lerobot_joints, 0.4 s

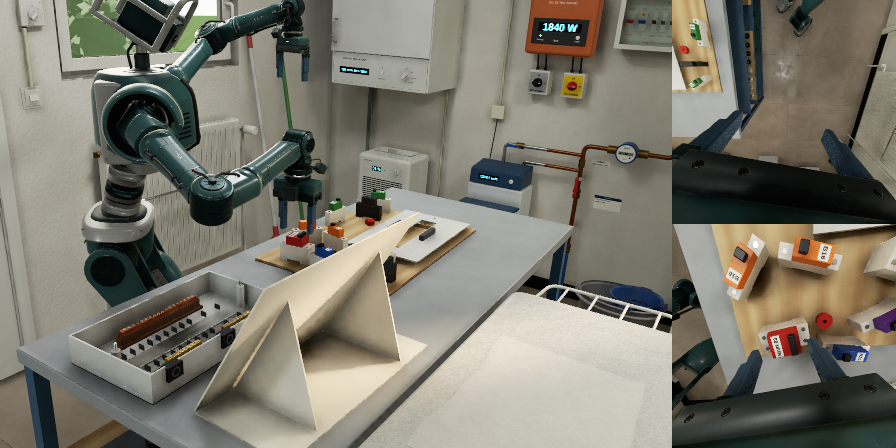R joints 53 56 -52 116 -105 104 -4, 404 -260 98, 0 0 -100, 82 -57 0, 64. L joints 139 52 -114 82 -63 110 -117, 447 343 392, 0 0 -100, -57 82 0, 110. Torso joints 425. Base. Camera 249 -1694 624, 16 93 -34, 99 -16 4
{"right_j1.pos": 53.2, "right_j2.pos": 55.7, "right_j3.pos": -51.6, "right_j4.pos": 115.9, "right_j5.pos": -105.1, "right_j6.pos": 104.4, "right_j7.pos": -3.7, "right_grip.pos": 58, "left_j1.pos": 138.9, "left_j2.pos": 51.6, "left_j3.pos": -114.1, "left_j4.pos": 81.6, "left_j5.pos": -63.0, "left_j6.pos": 109.6, "left_j7.pos": -116.6, "left_grip.pos": 100, "t1.pos": 424.9, "forward.pos": 0.0, "left.pos": 0.0, "turn_left.pos": 0.0}

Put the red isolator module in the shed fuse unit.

{"right_j1.pos": 51.7, "right_j2.pos": 55.7, "right_j3.pos": -52.4, "right_j4.pos": 115.2, "right_j5.pos": -106.7, "right_j6.pos": 102.5, "right_j7.pos": -5.0, "right_grip.pos": 62, "left_j1.pos": 138.9, "left_j2.pos": 51.6, "left_j3.pos": -114.1, "left_j4.pos": 81.6, "left_j5.pos": -63.0, "left_j6.pos": 109.6, "left_j7.pos": -116.6, "left_grip.pos": 100, "t1.pos": 424.9, "forward.pos": 0.1, "left.pos": 0.1, "turn_left.pos": 0.0}
